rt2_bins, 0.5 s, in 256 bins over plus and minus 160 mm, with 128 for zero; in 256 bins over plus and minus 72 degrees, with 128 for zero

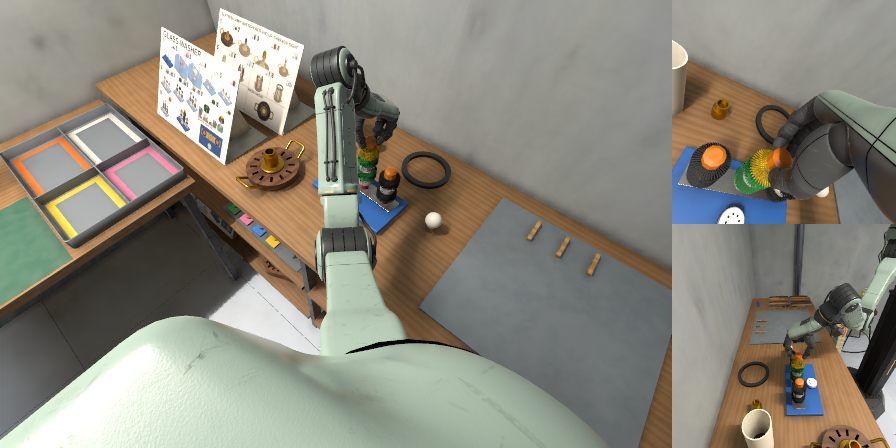R 625 414 212, -1 1 -100, 95 -31 -1, 25, tips 18 33 148, 31 78 150, 8 77 149, -13 51 69. Base. Camera 83 48 767, 42 38 -82, 67 -74 0

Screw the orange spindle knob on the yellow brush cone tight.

0 128 128 128 128 128 138 192 127 125 129 128 131 128 128 131 129 128 127 129 128 128 128
